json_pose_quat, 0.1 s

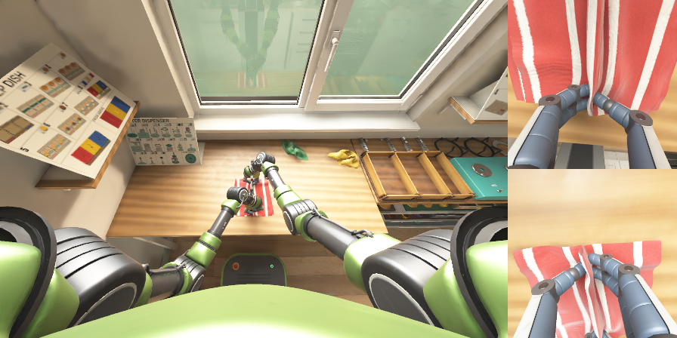R 573 9 798, 0 -2 -100, 4 -100 2, 0, tips 0 -13 145, 12 2 147, -12 2 146. L 398 1 797, 0 1 -100, 4 -100 -1, 0, tips 0 8 142, 12 -7 146, -12 -10 145. Base. Head 0 58. Camera 101 0 1708, 53 0 -85, 0 -100 0
{"right": {"position": [0.573, 0.009, 0.798], "rotation": [0.010, 1.000, 0.018, 0.002], "gripper": 0.000, "thumb": [0.000, -0.013, 0.145], "index": [0.012, 0.002, 0.147], "middle": [-0.012, 0.002, 0.146]}, "left": {"position": [0.398, 0.001, 0.797], "rotation": [0.004, -1.000, -0.019, 0.000], "gripper": 0.000, "thumb": [0.000, 0.008, 0.142], "index": [0.012, -0.007, 0.146], "middle": [-0.012, -0.010, 0.145]}, "base": [0.000, 0.000, 0.000], "head": [-0.001, 1.013]}

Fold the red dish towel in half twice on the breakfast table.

{"right": {"position": [0.573, 0.012, 0.808], "rotation": [0.011, 1.000, 0.018, 0.001], "thumb": [0.000, 0.016, 0.127], "index": [0.012, -0.022, 0.133], "middle": [-0.012, -0.022, 0.132]}, "left": {"position": [0.396, 0.005, 0.808], "rotation": [0.004, -1.000, -0.018, 0.002], "thumb": [0.000, -0.014, 0.129], "index": [0.012, 0.015, 0.134], "middle": [-0.012, 0.008, 0.136]}}
